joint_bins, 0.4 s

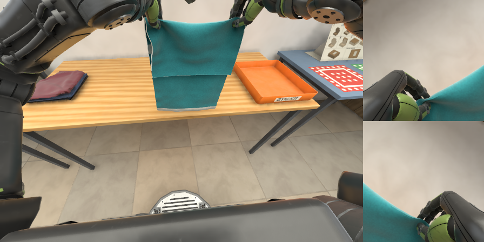R joints 118 61 -80 123 55 -68 65, 504 -194 432, 63 13 -77, 76 7 64, 1, tips 16 43 121, 21 60 126, 4 59 125, -13 53 122, -28 55 109. L joints 102 24 -62 116 36 -97 71, 505 21 434, 64 -12 -76, -76 7 -65, 2, tips 17 -43 122, 22 -60 126, 4 -58 126, -12 -52 122, -27 -54 109. Torso joints 365. Base. Head -5 52. Camera 97 -8 527, 61 -5 -79, -9 -100 0

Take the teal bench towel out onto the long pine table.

116 126 125 148 116 118 147 0 128 128 128 128 128 128 128 128 128 128 128 128 128 128 128 112 141 127 152 127 123 135 0 128 128 128 128 128 128 128 128 128 128 128 128 128 128 128 128 128 128 128 128 128
